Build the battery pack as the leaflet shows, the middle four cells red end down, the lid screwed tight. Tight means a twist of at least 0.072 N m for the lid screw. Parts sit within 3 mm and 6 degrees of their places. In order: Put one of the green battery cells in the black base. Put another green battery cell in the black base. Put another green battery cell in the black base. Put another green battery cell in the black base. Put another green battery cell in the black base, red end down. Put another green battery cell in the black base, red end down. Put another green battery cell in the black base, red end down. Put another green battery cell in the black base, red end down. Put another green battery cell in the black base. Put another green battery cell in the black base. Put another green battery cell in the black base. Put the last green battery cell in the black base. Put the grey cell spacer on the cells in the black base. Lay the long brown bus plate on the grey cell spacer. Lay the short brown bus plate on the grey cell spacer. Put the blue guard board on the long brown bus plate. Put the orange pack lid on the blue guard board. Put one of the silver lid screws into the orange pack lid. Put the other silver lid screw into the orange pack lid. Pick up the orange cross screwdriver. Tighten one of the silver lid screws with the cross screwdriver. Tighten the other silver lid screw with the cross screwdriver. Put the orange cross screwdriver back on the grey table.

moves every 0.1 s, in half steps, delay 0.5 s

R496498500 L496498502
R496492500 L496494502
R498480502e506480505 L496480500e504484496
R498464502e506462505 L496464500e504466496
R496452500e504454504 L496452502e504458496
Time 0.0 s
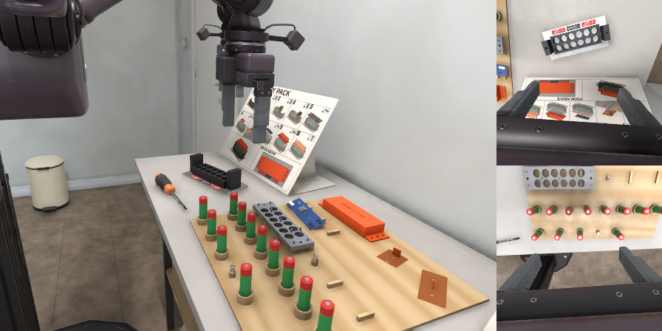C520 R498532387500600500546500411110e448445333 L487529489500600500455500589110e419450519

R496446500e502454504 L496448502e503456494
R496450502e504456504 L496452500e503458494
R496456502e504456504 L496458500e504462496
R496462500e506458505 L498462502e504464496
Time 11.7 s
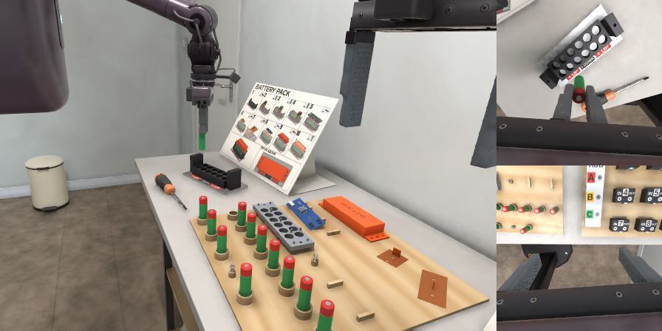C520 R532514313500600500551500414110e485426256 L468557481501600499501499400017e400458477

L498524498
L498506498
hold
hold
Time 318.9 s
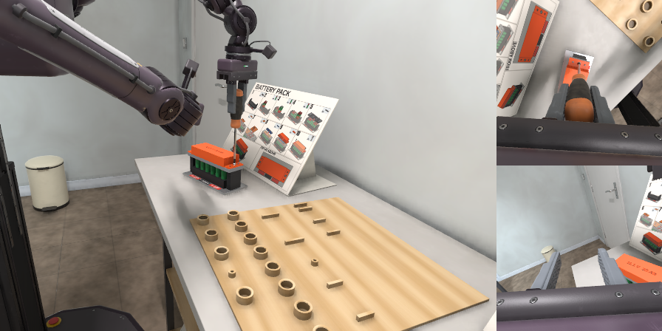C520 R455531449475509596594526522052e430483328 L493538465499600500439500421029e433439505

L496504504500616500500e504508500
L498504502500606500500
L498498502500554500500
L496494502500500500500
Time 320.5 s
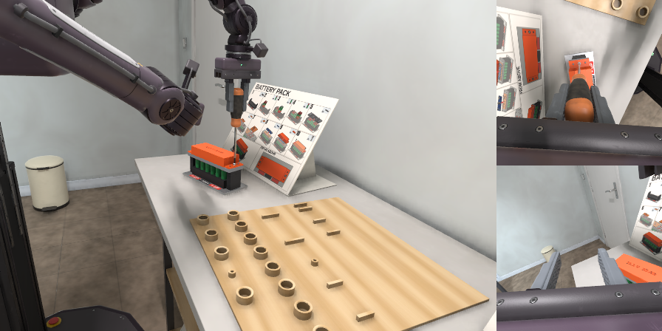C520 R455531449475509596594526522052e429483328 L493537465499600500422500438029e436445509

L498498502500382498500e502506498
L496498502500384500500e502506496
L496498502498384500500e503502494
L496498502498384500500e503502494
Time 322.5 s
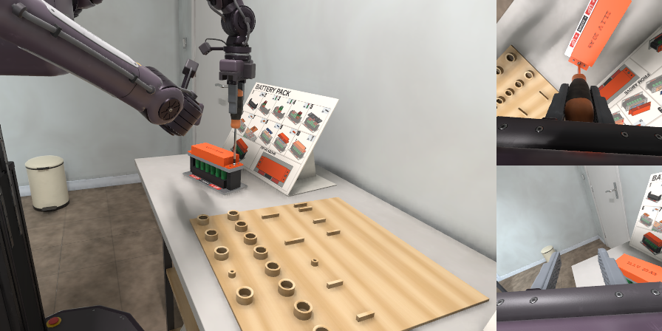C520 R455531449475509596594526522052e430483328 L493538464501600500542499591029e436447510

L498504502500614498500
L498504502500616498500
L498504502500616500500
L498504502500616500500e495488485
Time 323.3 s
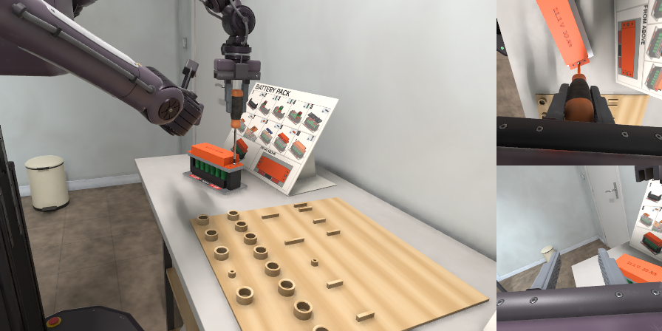C520 R455531449475509596594526522052e430483328 L493538465501600499598500520029e434441507

L498504502500584500500
L496504502498556498500e504506498
L496504502498542498500
L498504502500540500500
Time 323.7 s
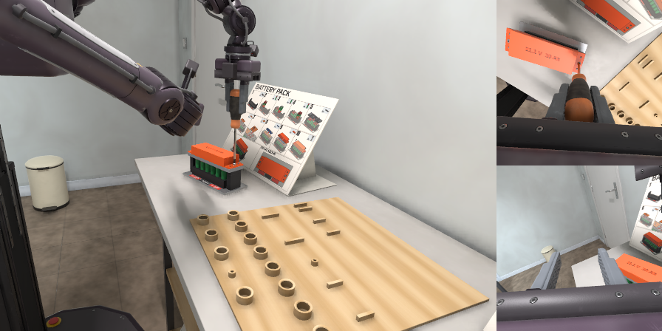C520 R455531449475509596594526522052e430483328 L493538464500600499579500439029e433439506

L498504502500540500500e504508496
L496504502500544498500
L496504502498572500500e504510500
L498504504498596500500e506514501
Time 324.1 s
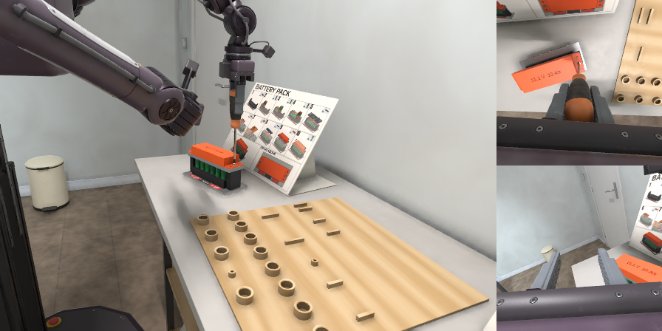C520 R455531449475509596594526522052e430483328 L493538464500600500535500406029e433439505

L498504502500580500500
L496504502500554500500
L496504502500542498500e504508500
L496504502500540498500
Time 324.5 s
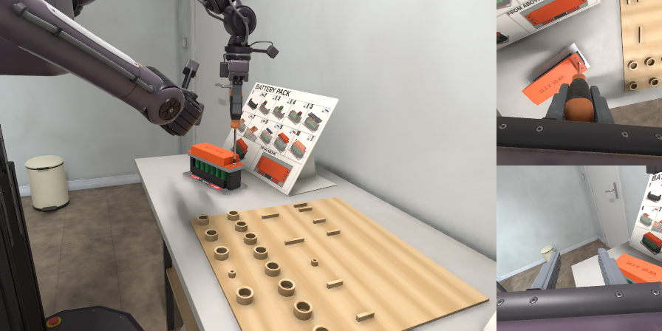C520 R455531449475509596594526522052e430483328 L493538464499600500502500400029e433438505

L498504504498540500500e506510501
L498504504498546500500e506512501
L498504502500572500500e504510496
L496504502500600500500e503506494
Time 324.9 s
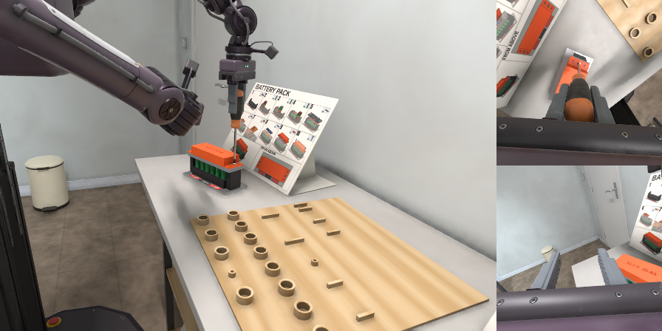C520 R455531449475509596594526522052e430483328 L493538464499600500451500413029e433438504

L496504502500612500500e502504496
L496504502500614500500e502504496
L498504504500616500500e503504494
L498504504500606500500e502504498
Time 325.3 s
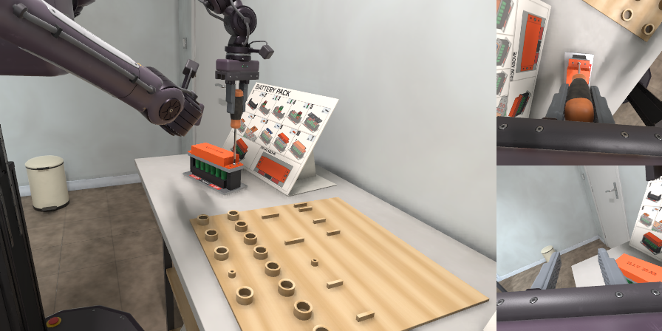C520 R455531449475509596594526522052e430483328 L493538465499600500425500434029e433439505

L498498504500554500500
L498494502500500500500
L496492502500472500500
L496494502500460498500
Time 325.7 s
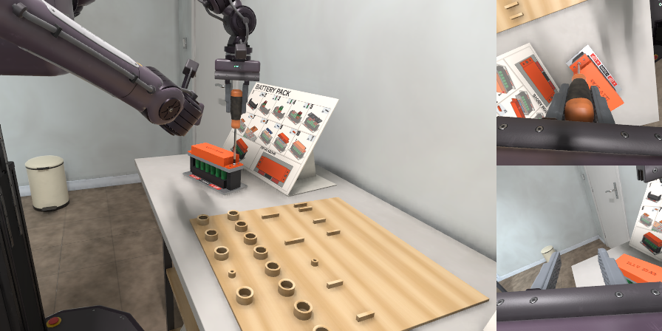C520 R455531449475509596594526522052e430483328 L493538464500600501401500510029e433439505

L496498502500430498500
L496500502500400500500
L498498502498386500500
L498498504498384500500
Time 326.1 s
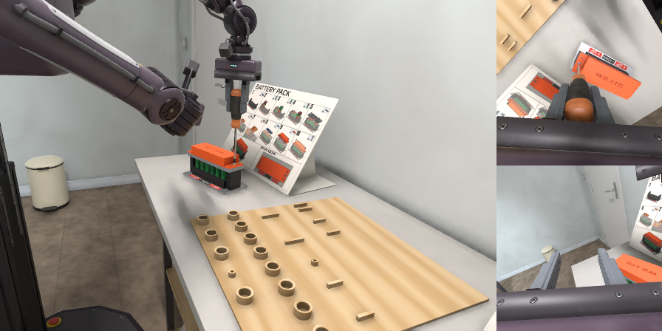C520 R455531449475509596594526522052e430483328 L493538465499600501407499537029e433439505

L496498504500384500500e508524505
L494498501500382500500e504512496
L496498500500382500500e503506494
L496498500500384500500e502506496
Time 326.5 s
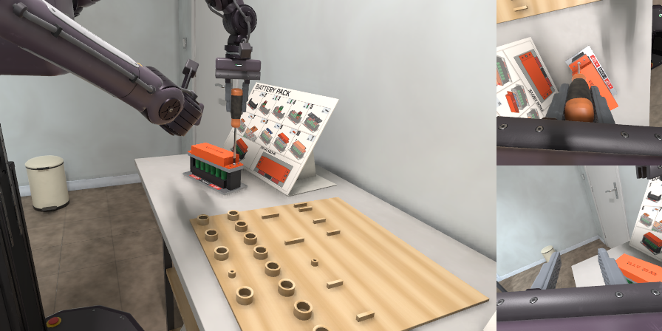C520 R455531449475509596594526522052e430483328 L493537464499600501403500478029e435443507

L496498502500384500500e502506498
L496500504500384500500e502504498
L498500502500384498500e502504498
L498498502500382498500e502506498
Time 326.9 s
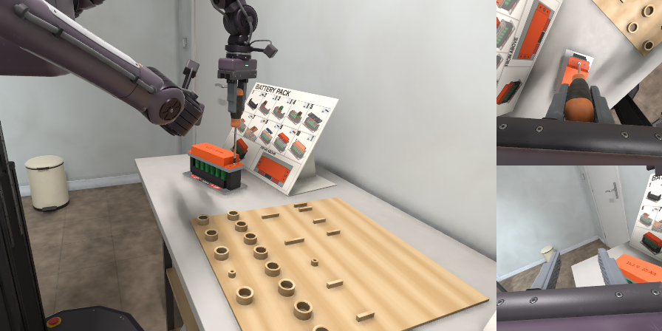C520 R455531449475509596594526522052e429483327 L493537465499600500457499410029e436447510

L496498502500382500500e500502496
L496498502500384500500e501500494
L496498500500384500500e502506496
L496498502500382500500e502506496
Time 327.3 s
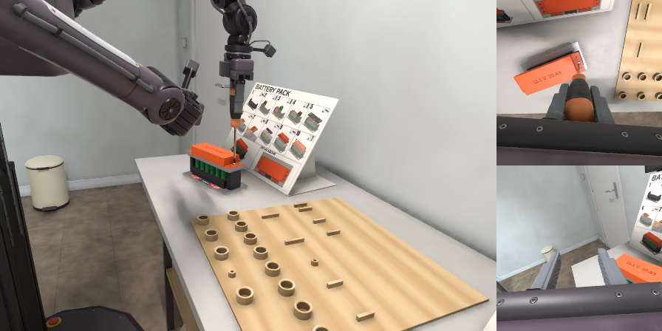C520 R455531449475509596594526522052e429483327 L493537465499600499543499410029e436448511

L498498504500382500500e501500494
L498498502500382500500e499498492
L496498500498384500500e501498492
L496498502500384500500e501502494
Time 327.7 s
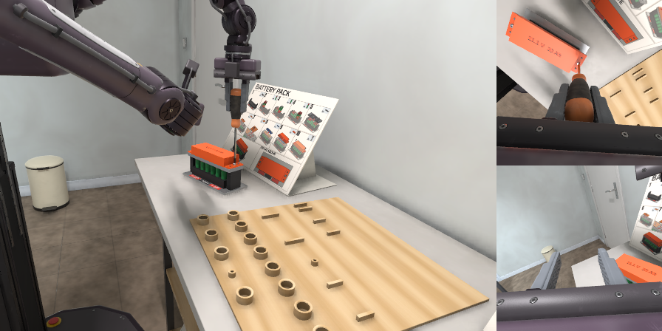C520 R455531449475509596594526522052e429483327 L493537465501600499597499477029e436448512

L496502504500384500500e503506492
L496508502500398500500
L498506502500480498500e503504492
L498506502500560498500
